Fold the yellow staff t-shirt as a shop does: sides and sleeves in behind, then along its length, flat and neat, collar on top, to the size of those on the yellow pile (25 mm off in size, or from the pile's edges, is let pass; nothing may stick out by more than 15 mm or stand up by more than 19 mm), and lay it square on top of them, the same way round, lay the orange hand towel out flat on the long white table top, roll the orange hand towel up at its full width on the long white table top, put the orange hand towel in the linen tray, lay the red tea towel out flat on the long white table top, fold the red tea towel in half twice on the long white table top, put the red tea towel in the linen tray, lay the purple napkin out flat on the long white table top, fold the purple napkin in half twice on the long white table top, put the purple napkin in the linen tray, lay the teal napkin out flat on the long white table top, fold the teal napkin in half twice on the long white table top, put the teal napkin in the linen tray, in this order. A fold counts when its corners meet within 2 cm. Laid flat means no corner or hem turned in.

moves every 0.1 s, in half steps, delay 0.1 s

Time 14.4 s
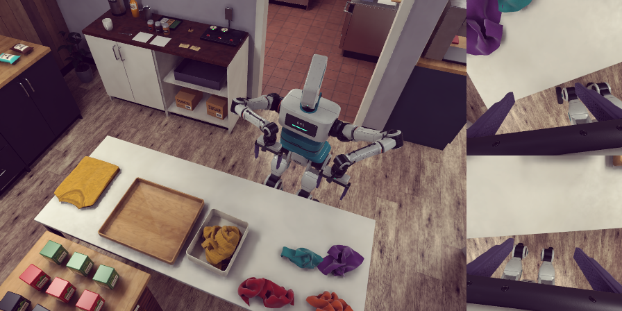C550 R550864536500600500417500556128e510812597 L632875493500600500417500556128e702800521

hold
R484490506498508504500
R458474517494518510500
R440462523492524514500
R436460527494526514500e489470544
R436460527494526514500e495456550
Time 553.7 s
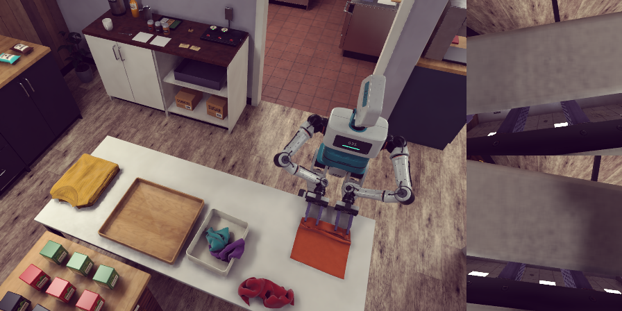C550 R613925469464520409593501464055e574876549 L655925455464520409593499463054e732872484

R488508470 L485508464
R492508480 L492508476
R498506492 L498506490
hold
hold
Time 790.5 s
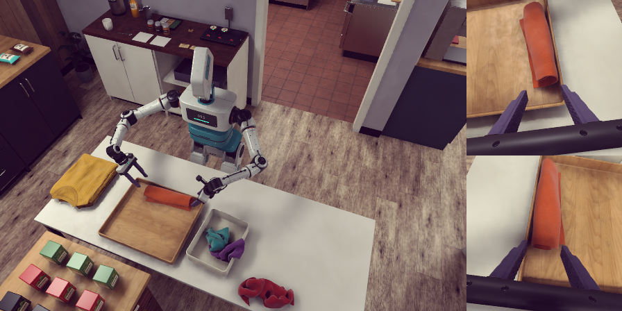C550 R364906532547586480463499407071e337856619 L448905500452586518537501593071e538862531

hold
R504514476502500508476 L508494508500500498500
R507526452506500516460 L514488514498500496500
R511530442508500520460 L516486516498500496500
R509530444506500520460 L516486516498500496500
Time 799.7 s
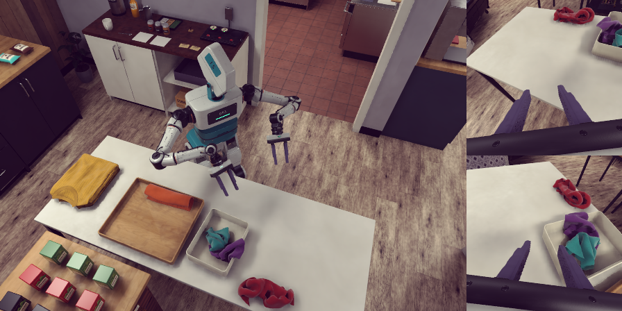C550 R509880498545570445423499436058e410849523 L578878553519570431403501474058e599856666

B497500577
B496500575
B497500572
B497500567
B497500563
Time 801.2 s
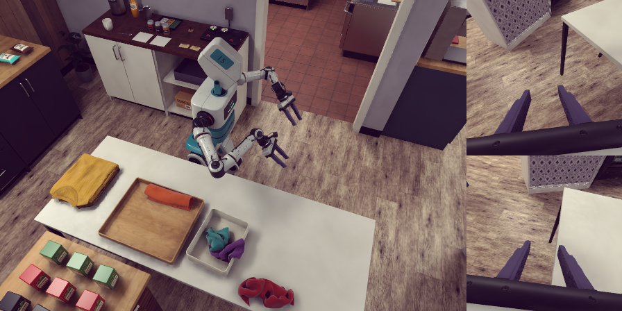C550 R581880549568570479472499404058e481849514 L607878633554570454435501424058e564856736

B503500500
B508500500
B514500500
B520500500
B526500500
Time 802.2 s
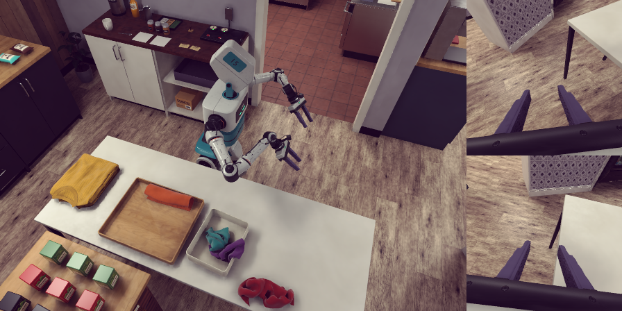C550 R604880541569570480473499404058e506849504 L629878625554570454434501424058e588856726

B554500500
B558500500
B561500501
B564500501
B567500500
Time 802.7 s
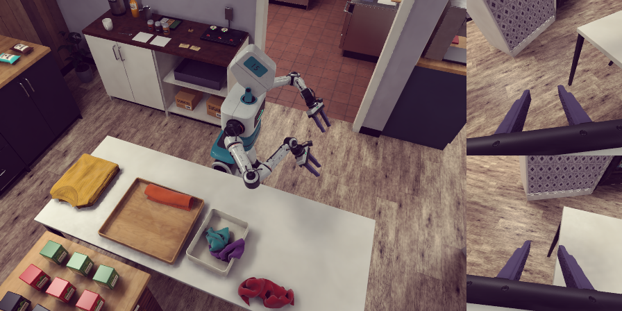C550 R633880529569570480473499404058e536849492 L659878614554570454435501424058e619856714

B569500500
B570500500
B571500501
B572500501
B573500500
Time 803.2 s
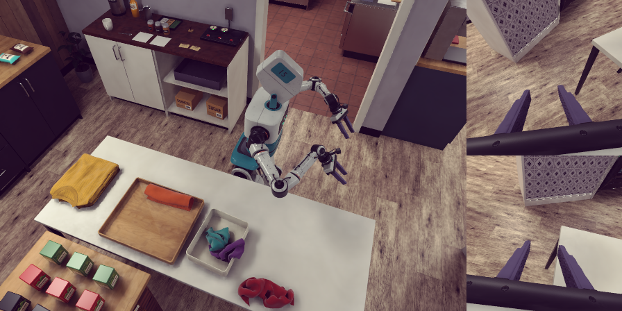C550 R670880515569570480473499404058e573849477 L695878600554570454435501424058e655856700

B573500500
B572500500
B570500501
B569500501
B567500500
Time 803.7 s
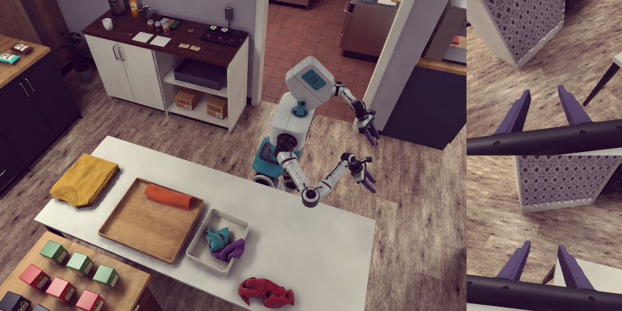C550 R707880501569570480473499404058e610849463 L732878585554570454435501424058e691856686

B564500500
B561501500
B558500501
B554500501
B550500500
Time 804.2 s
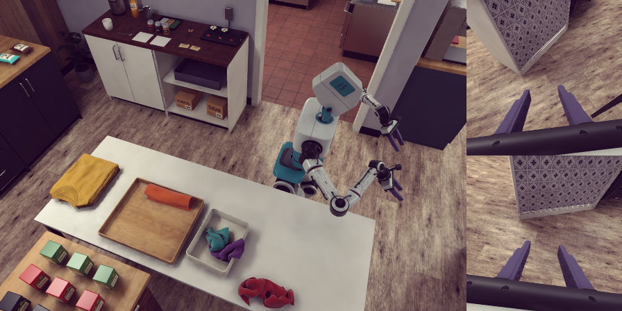C550 R739880489569570480473499404058e641849451 L764879573554570454435501424058e722856674

B546500500
B542500500
B537500500
B531500500
B525500500
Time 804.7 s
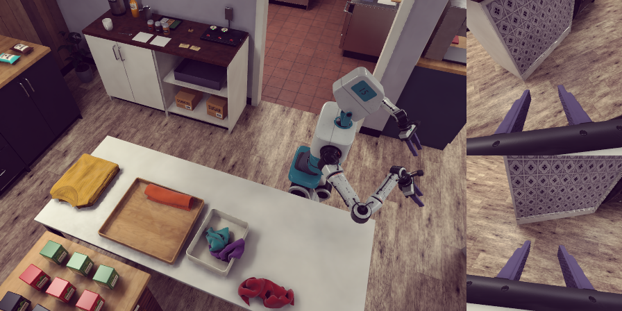C550 R761880480568570480473499404058e661849443 L786879565554570454435501424058e743856666

B520500500
B514500500
B509500500
hold
B500500496
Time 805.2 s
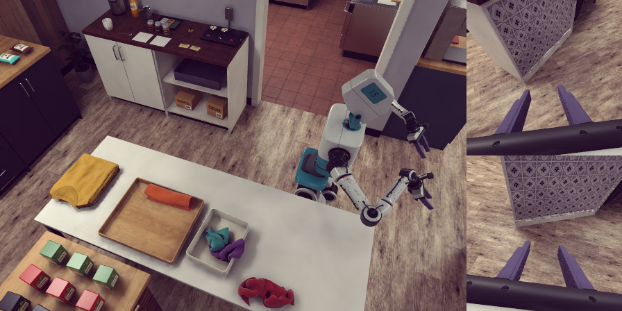C550 R769880477569570480473499404058e668849441 L793878562554570454435501424058e749856663

B500500490
B501500483
B502500476
R500500498 B502500470
R498500498 L500500498 B502500463
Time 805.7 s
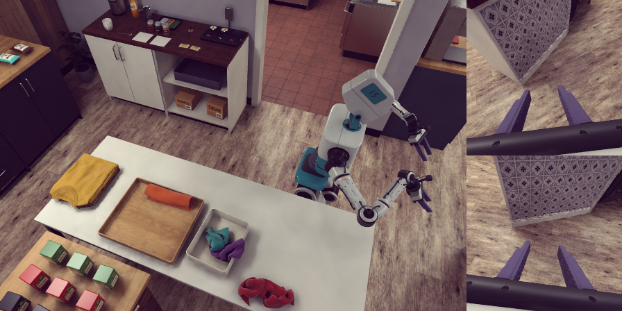C550 R763880470567570476467499405058e658849439 L793878553552570451430501428058e756856656

B502500457
B503500451
B503500446
B503500441
R498500498 L498500498 B503500437
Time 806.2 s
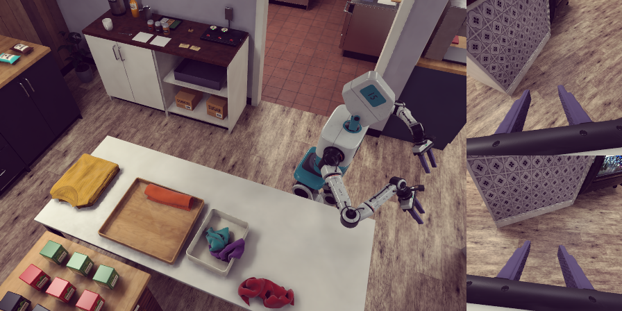C550 R743880450562570464451499413058e633849440 L788879526542570442419501442058e771856633

B503500432
B504499428
B504499425
B504500423
B504500420
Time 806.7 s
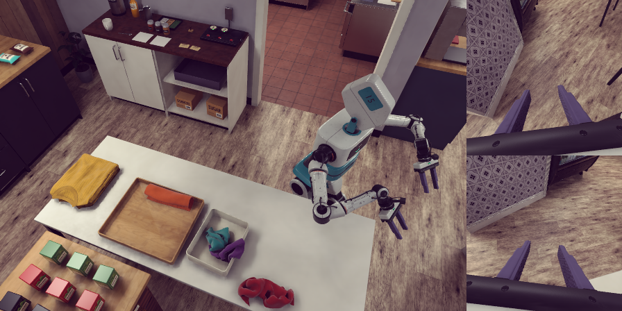C550 R708880428550570449429499429058e599849448 L771879489524570433406501466058e785856596

B504500418
R498500500 B504500417
B504500417
B504499417
B504499418
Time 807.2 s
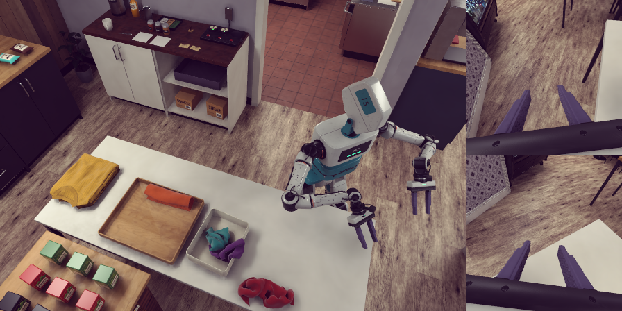C550 R661880417531570436411499455058e564849470 L741879455502570429400501497058e787856551

B504500419
B504500420
B504500422
B504500425
B504500429
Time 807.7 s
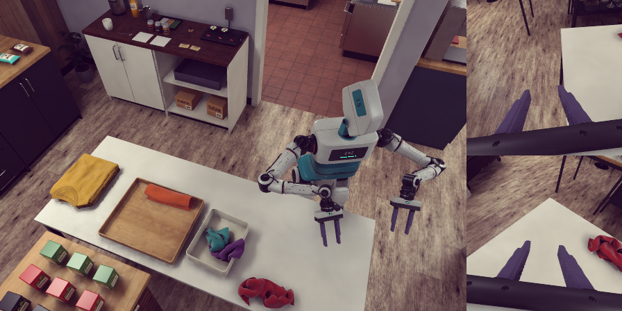C550 R615880420511570429401499484058e539849499 L703879431481570432404501528058e776856510

B503499432
B503499436
R500500500 B503500441
B503500447
B502500452
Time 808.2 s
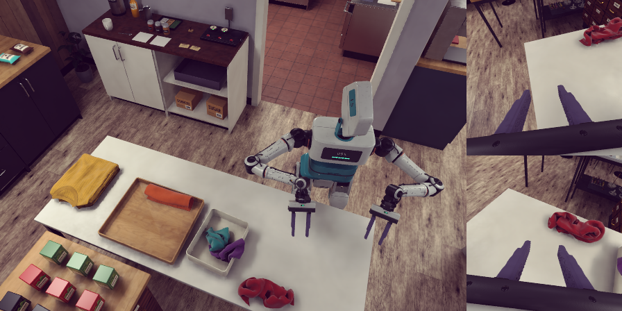C550 R580880432493570429400499509058e526849527 L668879422465570438414501550058e759856481

L502498500 B502500457
R500500500 B502500463
R502500498 L502500500 B502500470
B501500477
B501500483
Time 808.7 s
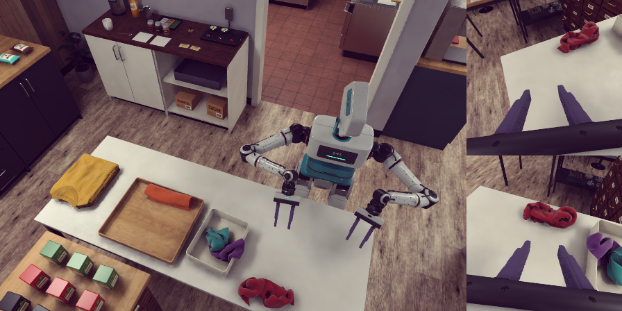C550 R562880443483570431403499523058e522849543 L647878420456570444422501562058e747856467

R502500500 L502500500 B500500490
R502500498 L502500500
hold
hold
hold
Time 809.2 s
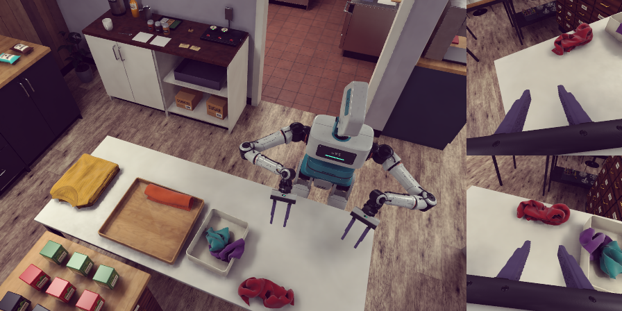C550 R559880445481570431403499526058e521849545 L644878421455570445423501564058e745856466

R498502496500500500505 L496502496500500500503
R494510472500502500500 L474514480500506500500
R487520446502504500504 L449526463502510498506
R483526432504506498500 L439532451502512498500
R483526432502506498500 L439530451502514498503
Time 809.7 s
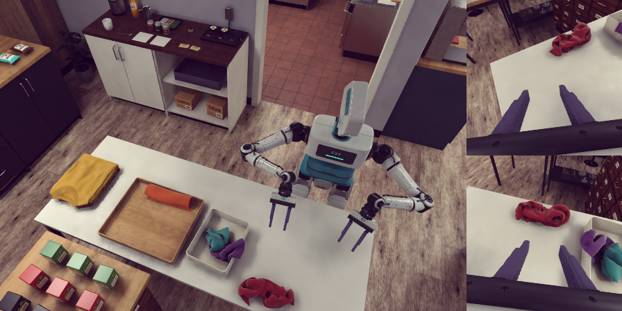C550 R557883437480571433404499528063e525851538 L636882415453571448427501568064e737859462

R485524434500504500500 L439530455500514498500
R485524432500504500504 L439530455500512500504
R485524432502506500500e529500458 L439532453500512500500
R485522434502506498506 L439532451500512498503
R485520432500504498500 L439530453500512498500
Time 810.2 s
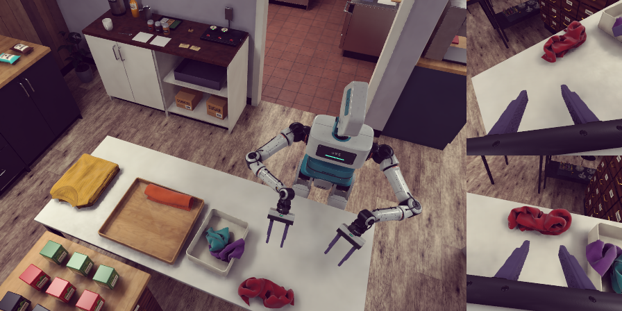C550 R553890418477573435405499533066e533852526 L620891402448573456436501577074e721861458

R483522432500504500500 L439532455500512500503
R483522434502506500500 L439532453500512500500
R485520438 L445528455500512498500
R491512462500502500500 L466516473
R496502488498502500505 L488504490
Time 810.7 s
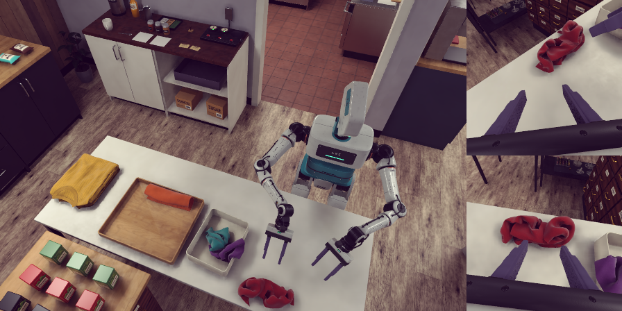C550 R548896401476575438407500536068e544853515 L604900390445575463445501584077e702861456

hold
hold
hold
hold
hold
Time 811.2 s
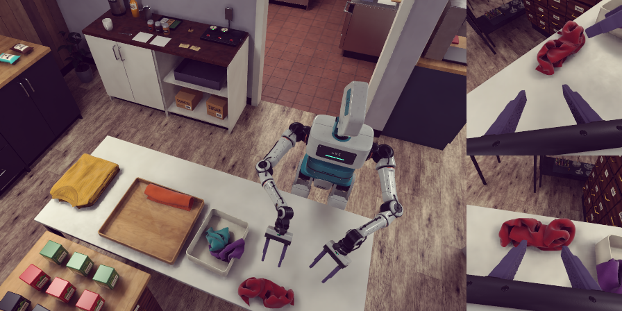C550 R548896401475574438407500537073e544853515 L604900390444574462445501583077e702861456

hold
hold
R500500500500500500503 L500500498
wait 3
R500500500500500500494
hold
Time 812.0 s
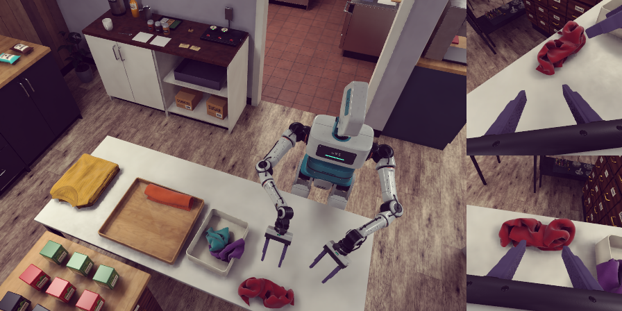C550 R548896401475574438407500537076e544853515 L604900390444574462445501583077e702861456

hold
hold
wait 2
R492518490494502502496
R484536480488504506492
R480546476486506506500
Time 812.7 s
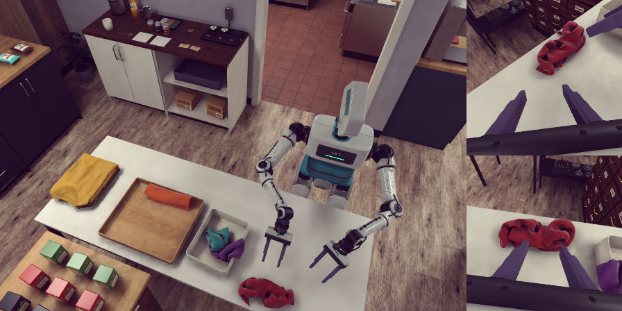C550 R547898399473572436407500538062e544856515 L604900390444574462445501583077e702861456

R480542478486506506496
R482540478486506506500
R484538480486506506500e512520498
R490524488490504504500
R496506496
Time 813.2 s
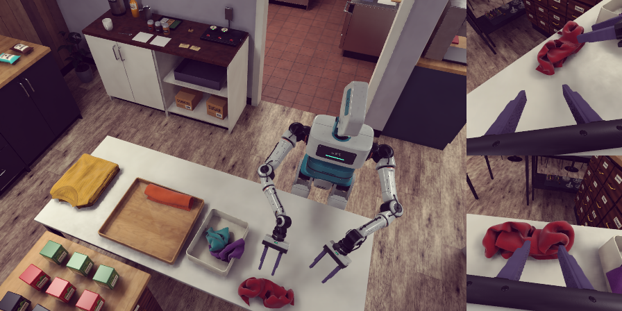C550 R542910394466562429410499543058e547862515 L604900390444574462445501583077e702861456

hold
hold
hold
hold
R500514492498500500504
R500526482496500502509
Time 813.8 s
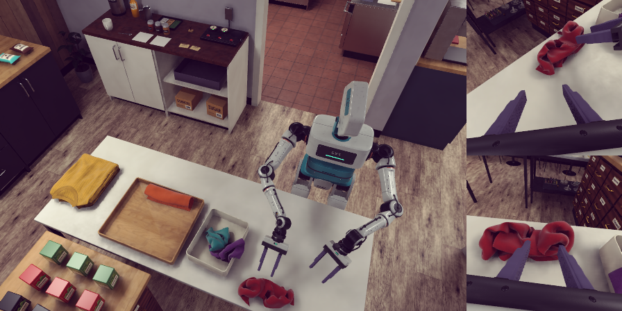C550 R541911393465561428410500543058e548862514 L604900390444574462445501583077e702861456

R502534478494500504500
R500532478494500504500
R498524478
R494514478498500500500
R494512480
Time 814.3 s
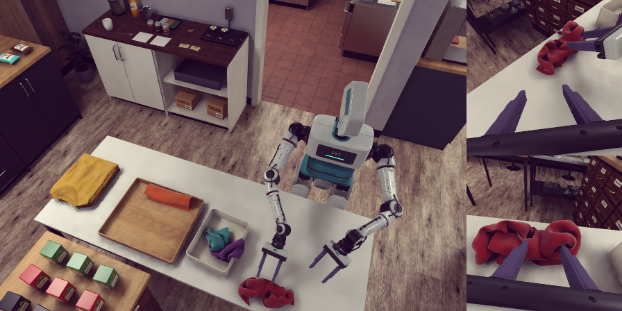C550 R541918386464557426410499543067e556866510 L604900390445574462445501583077e702861456

R494510482
R496506490
hold
L500500500
R500500500500500500490
R500500500500500500490
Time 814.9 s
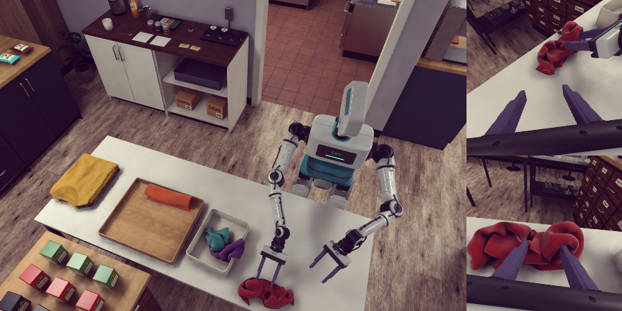C550 R540919384464557426410500543067e560865508 L604900390444574462445501583077e702861456

R500500500500500500490
R500500500
R500500500500500500496
hold
hold
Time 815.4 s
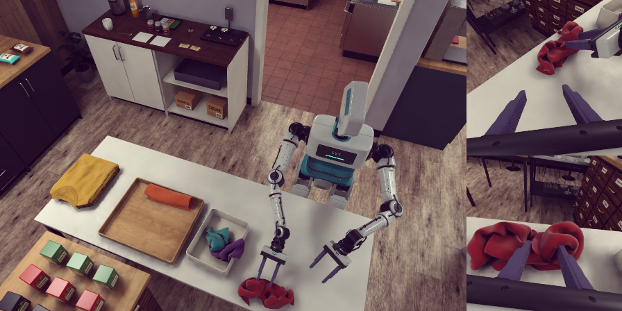C550 R540919384464557426410500543057e560865508 L604900390444574462445501583077e702861456

hold
R500500500500500500490
R500500498500500500490
R500500498500500500496
R502500500
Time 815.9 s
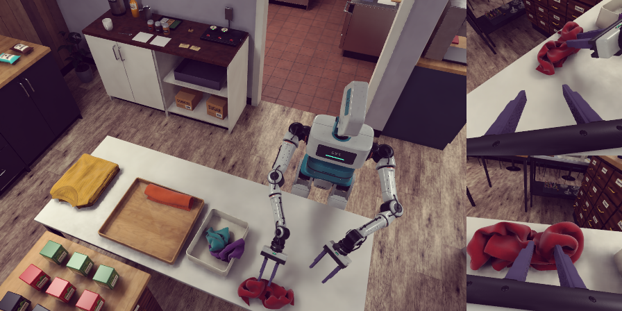C550 R540919384464557426410500543039e561865508 L604900390444574462445501583077e702861456

hold
hold
hold
R500500500500500500490
R500500500500500500490
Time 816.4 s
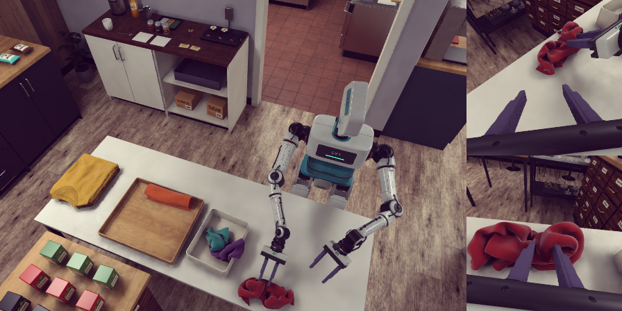C550 R540919384464557426410500543029e560865508 L604900390444574462445501583077e702861456

R500500500500500500497
hold
hold
hold
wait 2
R500500500500500500490
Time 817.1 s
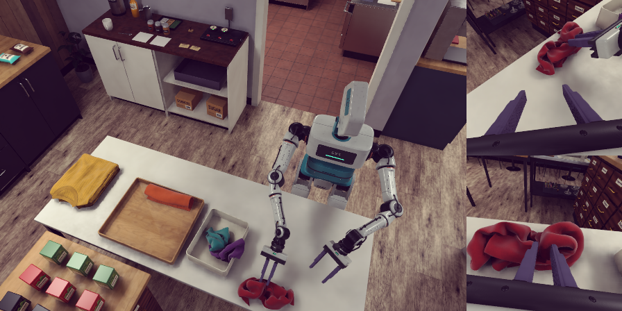C550 R540919384464557426410500543026e560865508 L604900390444574462445501583077e702861456

R500500500500500500490
R500500500500500500497
hold
hold
hold
R500500500500500500493
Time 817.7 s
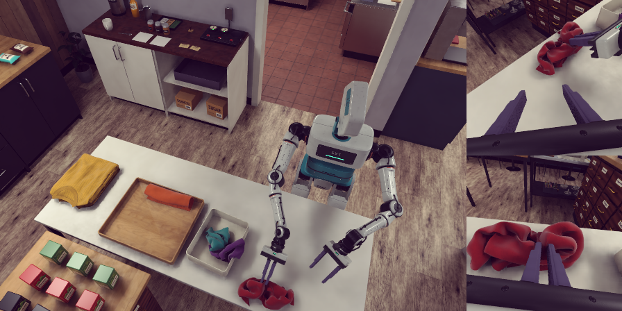C550 R540919384464557426410500543013e560865508 L604900390444574462445501583077e702861456

R500500500500500500493
hold
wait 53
R504492502 L512494510500504502500
R506482506 L524488520498508506500
R504474508 L530484523496510508500
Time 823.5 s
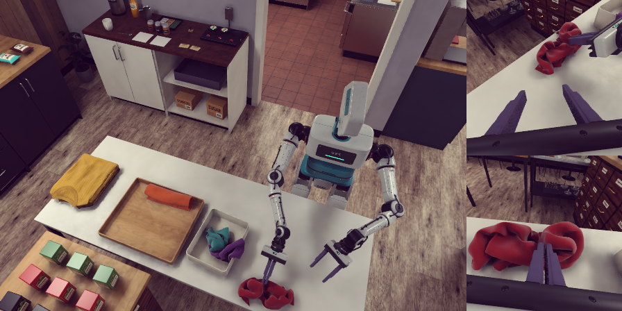C550 R541918385464557426410500543004e559865508 L607898392442573463447501585077e707862457

R504476508 L526484522496510506500e552504503
R504478508 L526484522496510506500e550500505
R504478508 L528484524498510506500
R506476506 L528484524498510506500
R504480508 L528484522496510506500
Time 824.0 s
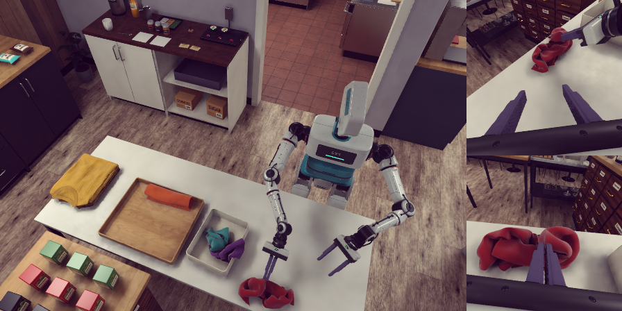C550 R542911387464557426410499543004e554863510 L615894398435568466455501589077e721864458

R504478508 L526484524498508508500
R506474508 L526486522498508506500
R512454518496498500500e468482515 L516492514498506504500
R520434526494494502500
R523426532494494504500
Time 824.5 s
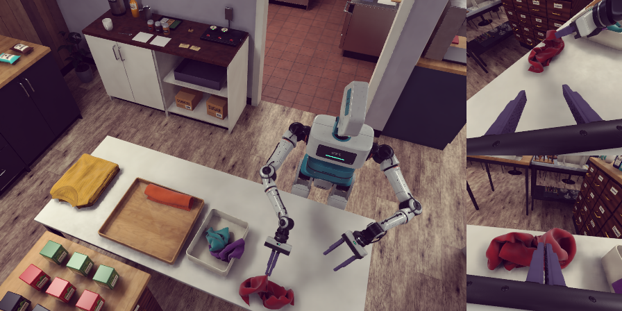C550 R545900391465555424409500542004e547860514 L620891402429564469460501592077e729865461

R524426530494494504500
R524424530494494502500
R522428530494494502500e470476520
R514456518496496502500e482482512
hold
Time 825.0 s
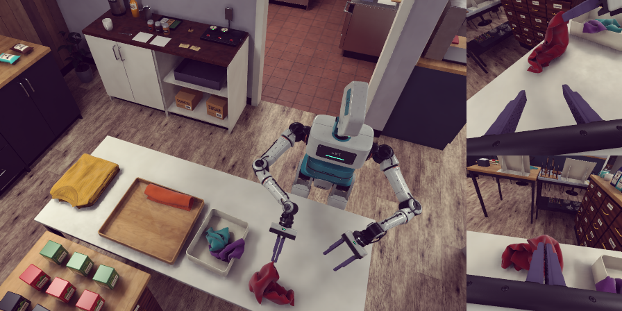C550 R551882399468550420407500537004e539855520 L620891402430564469460501592077e729865461

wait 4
R500500500
hold
hold
hold
R510456506494498502500 L516488508500502502503
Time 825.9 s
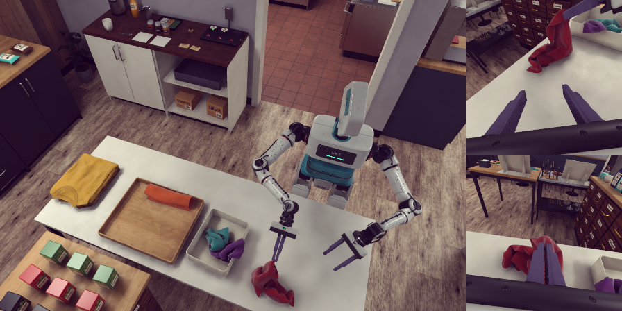C550 R551882398468550420407499537004e539855520 L620891402430564469460501592077e729865461

R520414514490496502500 L532476513498506504497
R524394518490494504500e486462506 L538472517498506504500
R526398514490494504500e490460504 L536472515498506506495
R524400514490494504500e494464502 L536472515498506506504
R522398514488494504500e496466502 L536470515498506506500
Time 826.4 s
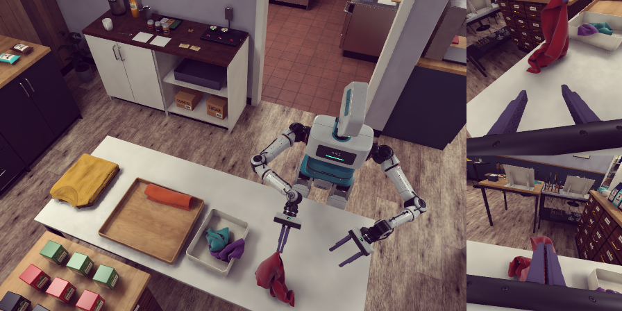C550 R557859402470542414406500533004e536846521 L628885406426560471464501593071e739864465

R524400514488494502500e496464500 L536472517498506504500
R524400514490494502500e500460500 L534470515498506504500
R526404518490494504500e500464502 L534468517500508506500
R530406519488494502500e500466502 L534460517500510506497e530486515
R530410519488492502500 L536460517500510504507
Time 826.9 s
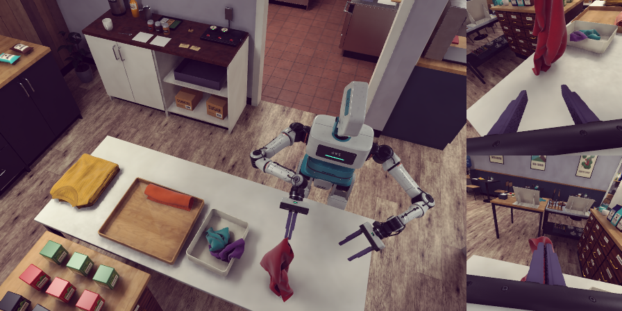C550 R563831406474532409404500527004e536836522 L638876410421556475470500595068e749861469

R528408520488492502500 L534458517498510504500
R526412520490492502500 L534462519498510506500
R528408520488492502500 L536460519500510506500
R528408522488492502500e506462504 L536458519500508504500
R528408522488492502500e508458504 L536456517498508504496
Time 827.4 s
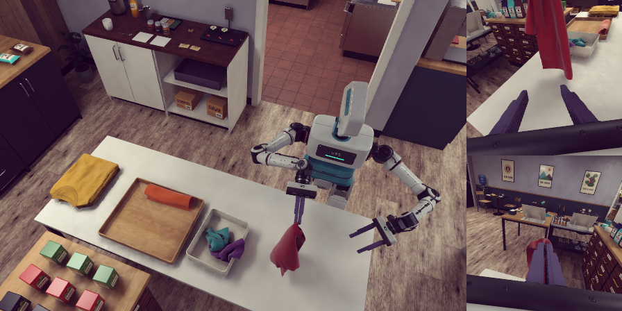C550 R572806412481521404402500520004e537827522 L648865415416552482479500598068e756857474

R528408522488492502500 L536458519498510506500
R528410522488492502500 L536460519500510506495
R528412522488494502500 L536460519500510506505
R524416520488494502500 L532462517500510504500
R514448512 L520478510500506502500
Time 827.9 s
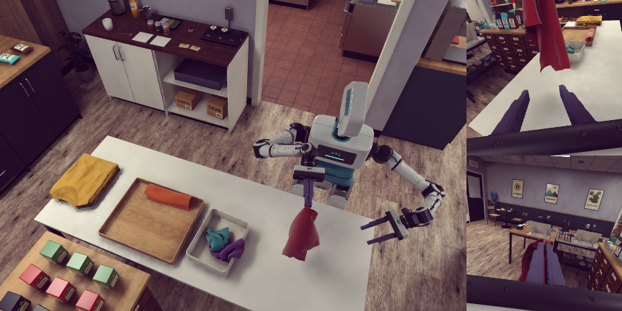C550 R579781418487510401401500513004e540817522 L659853420413547488487501599063e761854478

L506492502
R500500498 L498500500
hold
hold
hold
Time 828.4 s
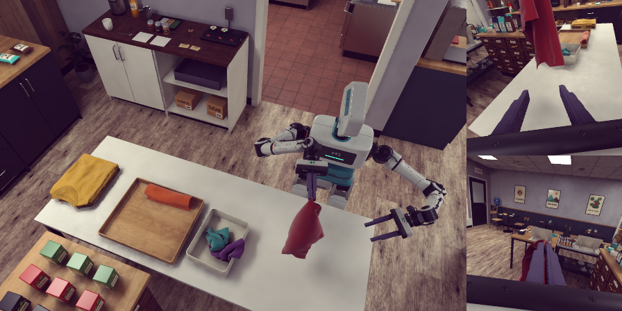C550 R581777418488508401401500512004e541816522 L660851421412547490489500599063e761854478

L500500500
hold
hold
hold
hold
